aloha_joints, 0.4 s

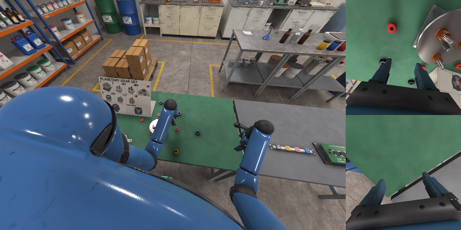R joints -4 21 94 3 -111 97, 561 -170 120, 6 6 -100, 100 -2 6, 94. L joints 9 6 110 -8 -100 22, 508 316 102, 25 17 -95, -56 83 0, 60. Torso joints 722. Base. Camera 93 39 818, 50 31 -81, 53 -85 0
[0.165, 0.107, 1.919, -0.132, -1.744, 0.383, 0.64, -0.070, 0.369, 1.643, 0.057, -1.946, 1.686, 1.00, 0.722, 0.000, 0.000, 0.000]

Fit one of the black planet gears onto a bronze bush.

[0.143, 0.291, 1.532, -0.081, -1.520, 0.252, 0.64, -0.070, 0.369, 1.642, 0.058, -1.946, 1.686, 1.00, 0.722, 0.000, 0.000, 0.000]
